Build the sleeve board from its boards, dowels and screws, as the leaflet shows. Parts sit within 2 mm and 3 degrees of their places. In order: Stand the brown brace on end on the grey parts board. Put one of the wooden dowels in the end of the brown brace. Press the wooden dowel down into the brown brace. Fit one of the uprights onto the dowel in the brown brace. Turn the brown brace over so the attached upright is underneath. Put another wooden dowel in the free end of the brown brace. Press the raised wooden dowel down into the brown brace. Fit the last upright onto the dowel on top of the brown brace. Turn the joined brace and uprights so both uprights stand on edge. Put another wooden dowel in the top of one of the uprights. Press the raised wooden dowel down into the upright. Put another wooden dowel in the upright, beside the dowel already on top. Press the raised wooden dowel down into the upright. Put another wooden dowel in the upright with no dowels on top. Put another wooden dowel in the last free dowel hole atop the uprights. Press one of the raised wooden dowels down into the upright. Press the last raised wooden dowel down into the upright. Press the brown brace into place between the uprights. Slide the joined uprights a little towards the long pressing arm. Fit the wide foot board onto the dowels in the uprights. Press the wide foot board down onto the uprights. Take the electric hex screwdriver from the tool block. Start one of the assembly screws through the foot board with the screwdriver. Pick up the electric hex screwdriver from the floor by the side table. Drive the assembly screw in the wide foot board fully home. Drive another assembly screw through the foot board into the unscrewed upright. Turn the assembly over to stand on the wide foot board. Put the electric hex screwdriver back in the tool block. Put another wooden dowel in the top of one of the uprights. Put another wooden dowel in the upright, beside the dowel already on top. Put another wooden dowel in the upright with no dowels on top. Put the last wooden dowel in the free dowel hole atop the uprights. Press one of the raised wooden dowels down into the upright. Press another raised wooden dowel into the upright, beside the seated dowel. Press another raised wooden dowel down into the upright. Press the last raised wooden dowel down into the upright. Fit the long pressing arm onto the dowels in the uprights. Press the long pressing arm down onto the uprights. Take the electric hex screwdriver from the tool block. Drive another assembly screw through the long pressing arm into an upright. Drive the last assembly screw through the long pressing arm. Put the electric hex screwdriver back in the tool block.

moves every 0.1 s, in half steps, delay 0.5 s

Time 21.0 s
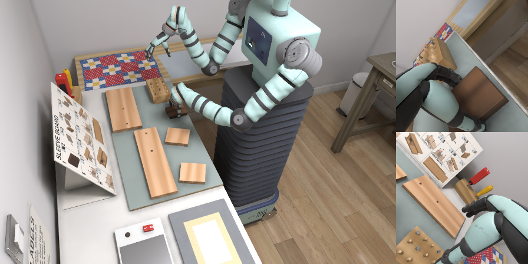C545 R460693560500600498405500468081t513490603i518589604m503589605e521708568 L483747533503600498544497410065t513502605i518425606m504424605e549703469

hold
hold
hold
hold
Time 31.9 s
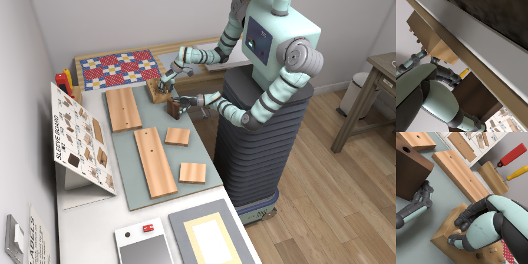C545 R469738556500600498405500468014t513526605i518553606m503553605e537719614 L480742528430502429571502430065t512502605i517425606m503425606e563714480

Rt500505498i500497499m500498499
Rt501511495i499494497m500497497
Rt501517492i499492495m501495496
Rt501512495i499494497m501495497
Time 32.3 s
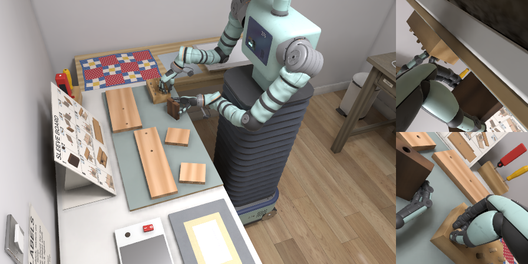C545 R469738556500600498405500468002t513532605i518546606m503546606e537719614 L480742528430502429571502430065t512502605i517425606m503425606e563714480

Rt500509496i500497499m501494497
Rt500509497i500499500m500493497
hold
hold
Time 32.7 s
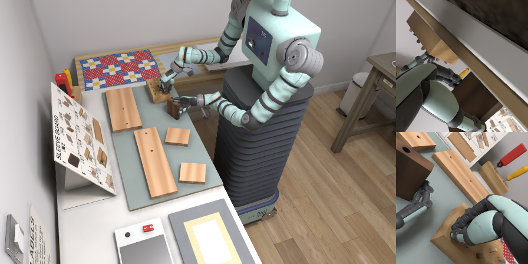C545 R469738556500600498405500468000t514535604i517541604m503546605e538719614 L480742528430502429571502430065t512502605i517425606m503425606e563714480

Ri499496499m501495498
hold
hold
Rt500508497i500498499m500495498
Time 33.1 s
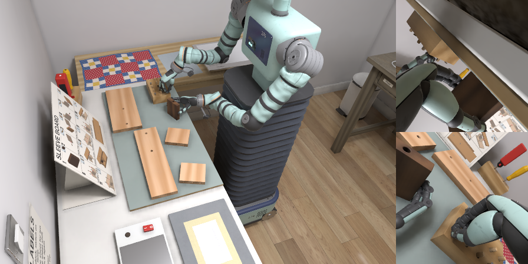C545 R469738556500600498405500468000t514535604i518541604m503546606e538719614 L480742528430502429571502430065t512502605i517425606m503425606e563714480

Rt500501499i500504500m500500499
Rt499493500i501511501m500505499
Rt499489500i500513501m500508499
Rt499489500i500514501m500507499
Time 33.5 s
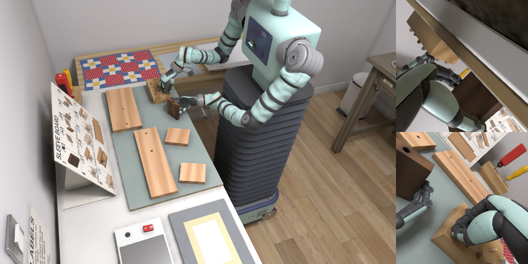C545 R469738556500600498405500468000t513535604i517540604m503547606e537719614 L480742528430502429571502430065t512502605i517425606m503425606e563714480

Rt500493500i500507500
Ri500502500m500501500
hold
hold
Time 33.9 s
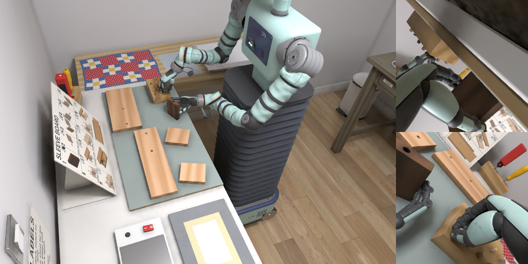C545 R469738556500600498405500469007t513530604i518548605m503551605e537719614 L480742528430502429571502430065t512502605i517425606m503425606e563714480

hold
R503492501
R503486501t500501500
R503478498
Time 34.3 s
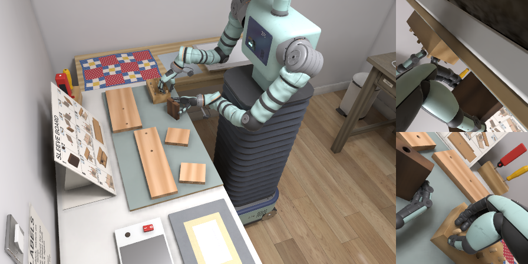C545 R469738556500600498405500468018t513524604i518555605m503555605e537719614 L480742528430502429571502430065t512502605i517425606m503425606e563714480

R503474498
R502476499
R502482499
hold
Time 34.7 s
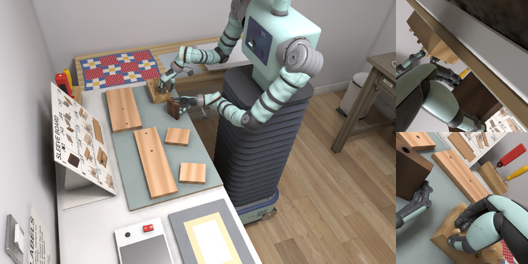C545 R469737556500600498405500468018t513524604i517554605m503554605e537719614 L480742528430502429571502430065t512502605i517425606m503425606e563714480

hold
hold
Rt500499501i500501501
Rt500494502i500507502m500496497
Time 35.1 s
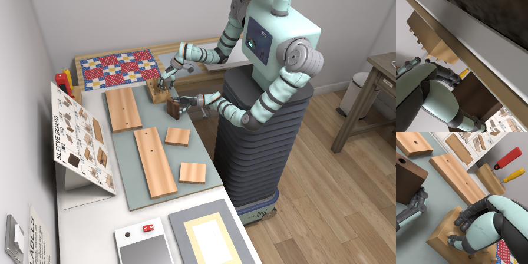C545 R469732556500600498405500468017t513524604i517554605m503554605e536719612 L480742528430502429571502430065t512502605i517425606m503425606e563714480

Rt499483502i498519502m501486485 Lt499474500i501516499
Rt500473500i496528499m502482470
Rt500471498i495527497m502487465
Rm501496473
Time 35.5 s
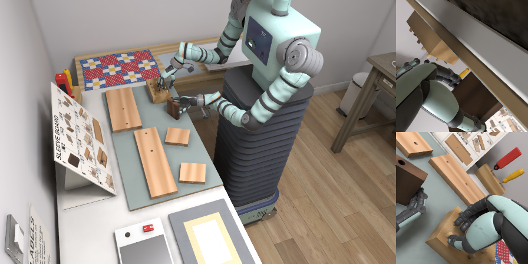C545 R469732556500600498405500468018t513524604i518555605m503554605e536719612 L480742528430502429571502430065t512502605i517425606m503425606e563714480

Ri499508498
Rt500496499m500500494
Lt501475500
hold
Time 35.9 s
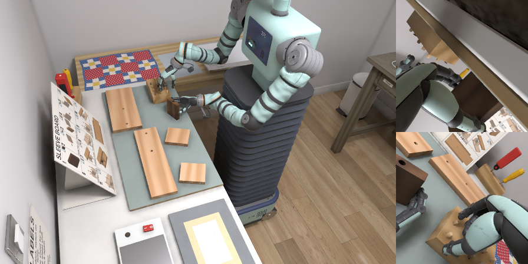C545 R469732556500600498405500468046t512501606i514581606m505536577e536719612 L480742528430502429571502430065t511502605i518425606m503425606e563714480

Rt500509501i499495501
Rt500511501i499489501
Rt500512501i500489501
Rt500512500i500488500
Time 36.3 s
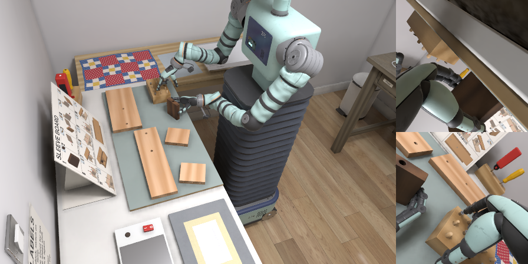C545 R469732556500600498405500468060t512490603i513589604m505536562e536719612 L480742528430502429571502430065t511502604i518425606m503425606e563714480

Rt500512500i500488500
Rt500512500i500488500
Rt500512500i500488500 Lt502474500
Rt500510500i500488500
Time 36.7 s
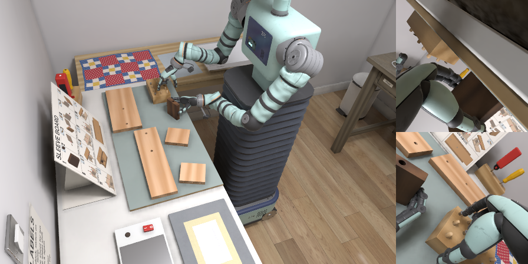C545 R469732556500600498405500468045t513500605i512579605m505536562e536719612 L480742528430502429571502430065t511502605i518425606m503425606e563714480

Rt500508500i500489500
Rt500508500i500495500
Rt500503500i500496500
Rt500502500i500499500
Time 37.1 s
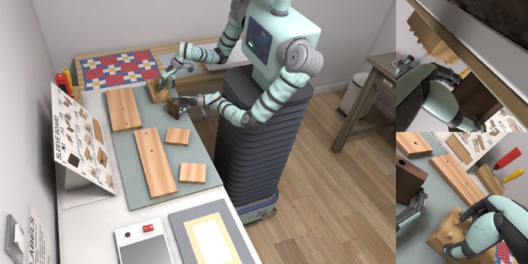C545 R469732556500600498405500468025t513513605i513565605m505536562e536719612 L480742528430502429571502430065t512502605i518425606m503425606e563714480

Rt501504499i501494499
Rt500502500i500499500
Rt500505499i500495499
Rt499500500i500501500
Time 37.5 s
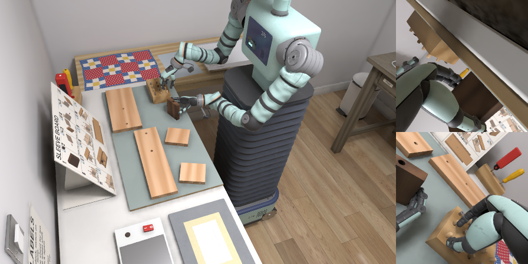C545 R469732556500600498405500468011t513522605i513556605m505536562e536719612 L480742528430502429571502430065t512502605i518425606m503425606e563714480

Ri500501500
Rt500499500
hold
hold
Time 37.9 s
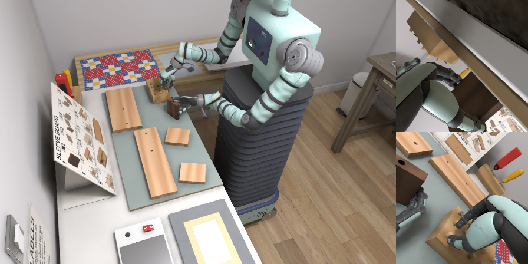C545 R469732556500600498405500468006t513526604i513552605m505536562e536719612 L480742528430502429571502430065t512502605i518425606m503425606e563714480

hold
hold
hold
hold
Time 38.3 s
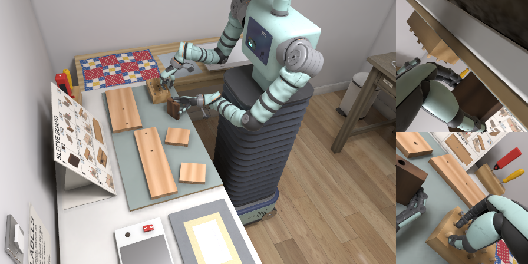C545 R469732556500600498405500468007t513525604i513553605m505536562e536719612 L480742528430502429571502430065t512502605i518425606m503425606e563714480

hold
R502498499
R502502499
R503506501
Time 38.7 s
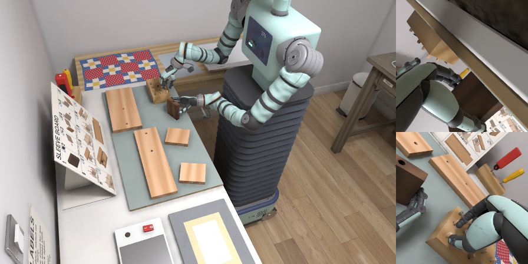C545 R469732556500600498405500468007t513525604i513553605m505536562e536719612 L480742528430502429571502430065t512502605i518425606m503425606e563714480

R501508502
R500508500
R502506499498500501500
R502506499
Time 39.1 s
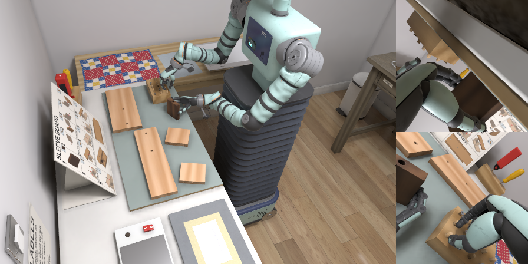C545 R469733556500600498405500469007t513525604i513553605m505536562e536719612 L480742528430502429571502430065t512502605i518425606m503425606e563714480

R500506500
R500506500
R502506499
R502504499
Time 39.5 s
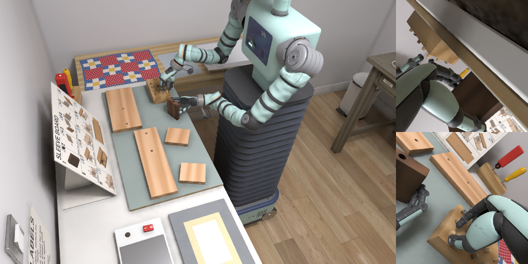C545 R469735556500600498405499469007t513525604i513553605m505536562e537719613 L480742528430502429571502430065t512502605i518425606m503425606e563714480

hold
hold
hold
Rt500504500i500497500
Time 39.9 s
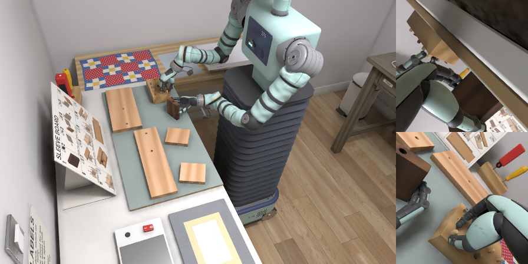C545 R469737556500600497405499469007t513525604i513553605m505536562e537719614 L480742528430502429571502430065t512502605i518425606m503425606e563714480

Ri500496500
hold
Rt500504500i500496500
Ri500496500
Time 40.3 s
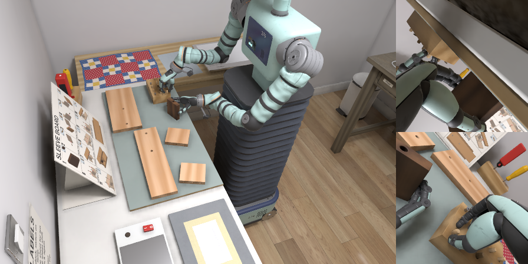C545 R469738556500600497405499469007t513525604i513553605m505536562e537719614 L480742528430502429571502430065t512502605i518425606m503425606e563714480

Rt500503500i500496500
Rt500500499i500498500
Rt500506498i501493498m500500499
Rt501512496i502488495m500500497
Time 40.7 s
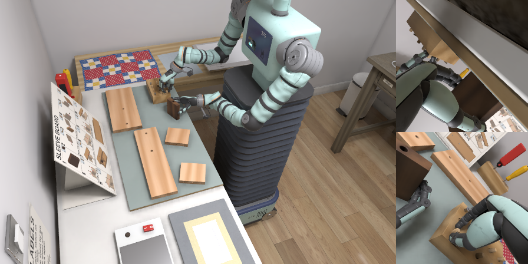C545 R469738556500600497405499469000t513530604i513549605m505536562e537719614 L480742528430502429571502430065t512502605i518425606m503425606e563714480

Rt502516494i503485493
Rm500500497
Rt502516494m500500497
Ri502486494
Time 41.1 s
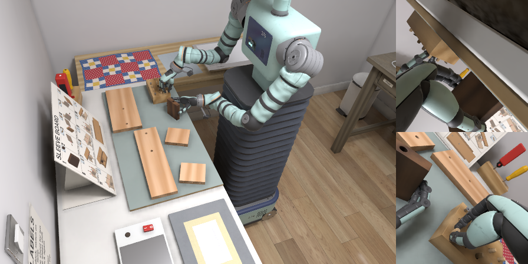C545 R468738556500600497405499469000t513530604i513548606m505536562e537719614 L480742528430502429571502430065t512502605i518425606m503425606e563714480

Rt502515495m500500497
hold
Lt502475500i500517499
Rt505514495m500500498
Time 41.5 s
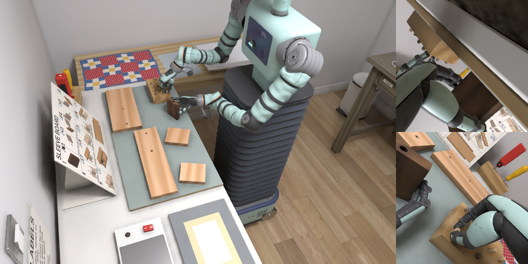C545 R469738556500600497405499469000t512532604i515546605m505536558e537719614 L480742528430502429571502430065t512502605i518425606m503425606e563714480

hold
hold
Rt506514495m500501498
hold
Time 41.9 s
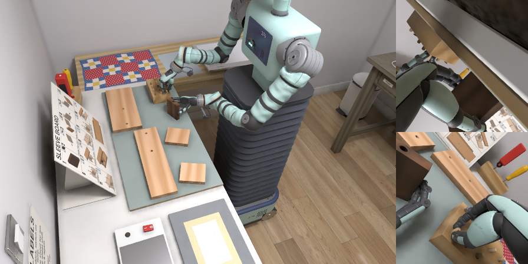C545 R469738556500600497405499469000t510533604i516546605m505536556e537719614 L480742528430502429571502430065t513502605i518426606m503425606e563714480

hold
Rt506510496i499490496
Rt505506498i498494498
hold
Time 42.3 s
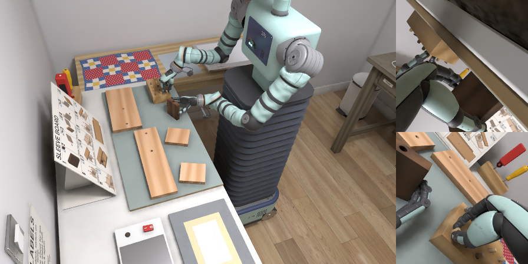C545 R469738556500600497405499469000t511533604i516546605m505537554e537719614 L480742528430502429571502430065t513502605i518426606m503425606e563714480

Ri500494498
Rt501506498m500500501
hold
hold
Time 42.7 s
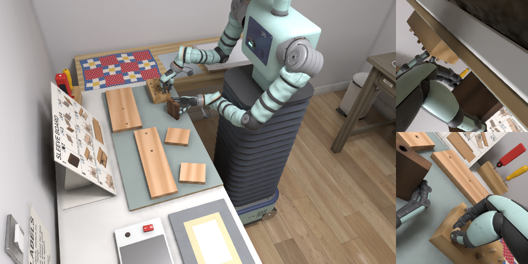C545 R469738556500600497405499469000t514532604i514547605m505537553e537719614 L480742528430502429571502430065t513502605i518426606m503425606e563714480

Rt500507498i501493498
Ri501492497m500500499
Rt499508497
Ri502491497
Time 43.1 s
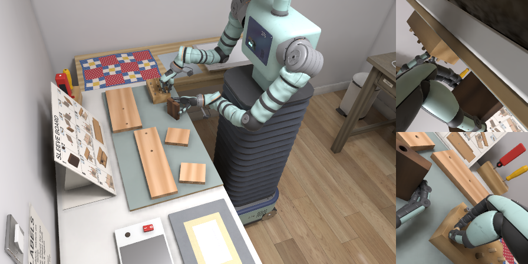C545 R469738556500600497405499469000t516531604i513547605m505537553e537719614 L480742528430502429571502430065t513502605i518426606m503425606e563714480

Rt500509497
hold
Rt500509497i501490496
hold
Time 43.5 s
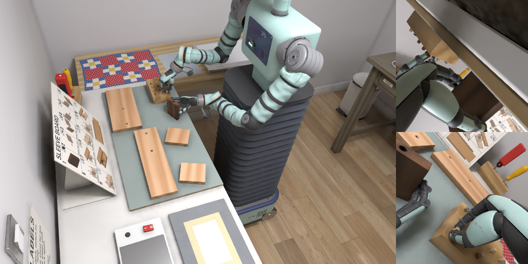C545 R469738556500600497405499469000t515531604i513547605m505537553e537719614 L480742528430502429571502430065t513502605i518426606m503425606e563714480

hold
hold
R502494499
R502492499
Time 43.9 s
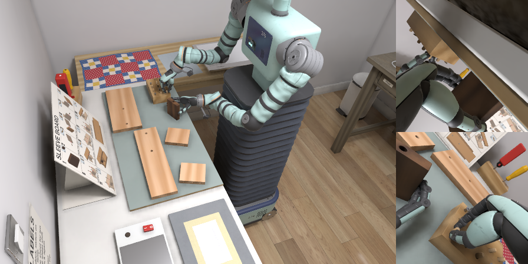C545 R469738556500600497405499469000t515532604i514547605m505537552e537719614 L480742528430502429571502430065t513502605i518426606m503425606e563714480

R502488499t500508497i502492497
R502484499i501492497
R502482499 Lt500475500
R503482501
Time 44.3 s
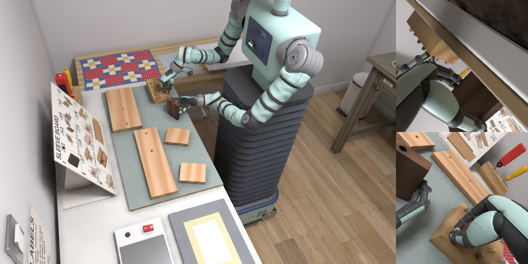C545 R468737556500600497405499469000t514532604i513547605m505537552e537719614 L480742528430502429571502430065t513502605i518426606m503425606e563714480

R503482501503500501500t499508498
R502484499
R501486497
R502488499e491498501
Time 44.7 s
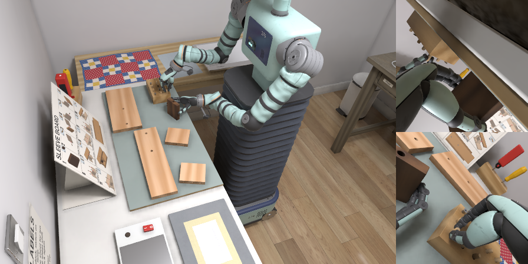C545 R468735556500600497405499469000t514531604i513547605m505537552e537719613 L480742528430502429571502430065t513502605i518426606m503425606e563714480

hold
R502496499
Rt501509497i502491497
hold
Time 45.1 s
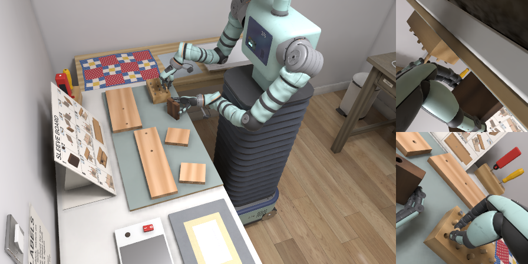C545 R468732556500600498405499468000t513531604i513547605m505537552e536719612 L480742528430502429571502430065t513502605i518426606m503425606e563714480

Rt501510497i502490497
R502492496
R505486493
R507476489
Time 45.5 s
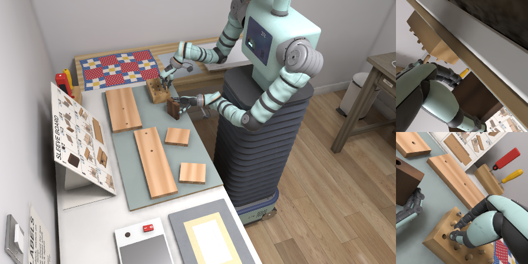C545 R468732556500600498405499469000t513531604i514547605m505537552e535719612 L480742528430502429571502430065t512502605i518426606m503425606e563714480

R507466484499500498500
R509456476
R512452470e477496465
R516462460e470492473
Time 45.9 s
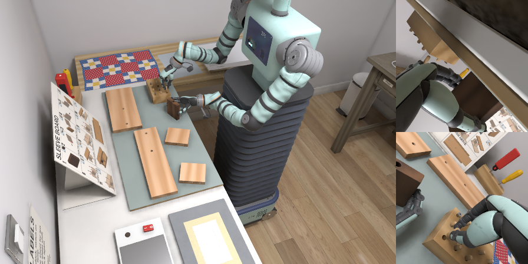C545 R468730556500600498405499469000t513532604i514547606m505537552e535719611 L480742528430502429571502430065t512502605i518426606m503425606e563714480

R519476449e470490476
R521488441t501508497i500491496e471490475
R520494439t502509497i501490496e472490477
R521498441t502510496e474490476
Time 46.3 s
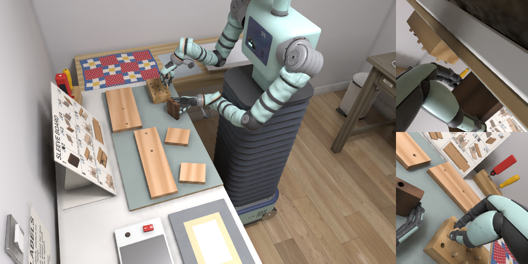C545 R471721550500600498405500469000t513532604i514547606m505537552e531719604 L480742528430502429571502430065t512502605i518426606m503425606e563714480

R520498444e473488478
R518502452e476488486
R516508465
R511508480
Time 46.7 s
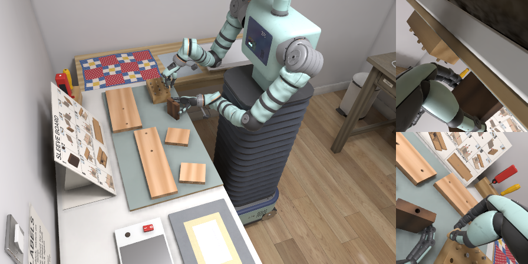C545 R474719539500600498405500469000t513531604i514547605m505537552e525717598 L480742528430502429571502430065t512502605i518426606m503425606e563714480

R506506487
Rt501509497i501492497
Rt500505498i500495498m500500501
Rt500504499i500496499m500500502
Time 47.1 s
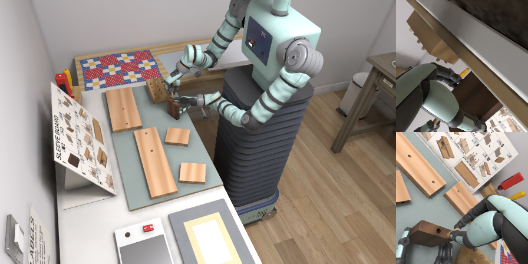C545 R478721528500600498405500469000t513531604i514547605m505537552e521714594 L480742528430502429571502430065t512502605i518426606m503425606e563714480

hold
Rm500500502
Rm500500502
R503498501
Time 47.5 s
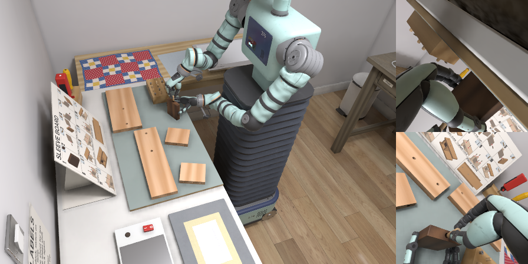C545 R478722526501600498405500469000t513531604i513547605m505537552e521714593 L480742528430502429571502430065t512502605i518426606m503425606e563714480

hold
hold
hold
hold
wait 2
